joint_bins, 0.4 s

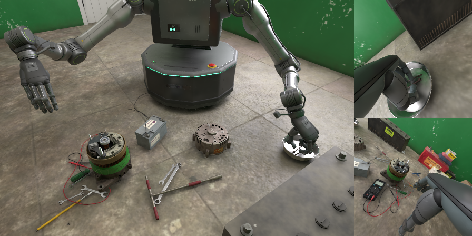R joints 36 47 89 70 -91 -27, 679 -429 292, 0 1 -100, 71 70 0, 114, tips 18 -13 147, 25 124 148, 5 125 149, -15 125 145, -33 123 122. L joints -7 43 106 12 -74 58, 469 601 17, 0 0 -100, -69 -73 0, 4, tips 21 -40 128, 21 -72 130, 8 -51 88, -12 -48 79, -25 -47 71. Torso joints 27. Camera 1265 258 761, -76 -21 -62, -24 97 -3

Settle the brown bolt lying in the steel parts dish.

128 128 128 128 128 128 255 128 128 128 128 128 128 128 128 128 128 128 128 128 128 128 128 139 141 137 116 134 10 128 128 128 128 127 127 128 128 128 128 128 128 128 128 128 128
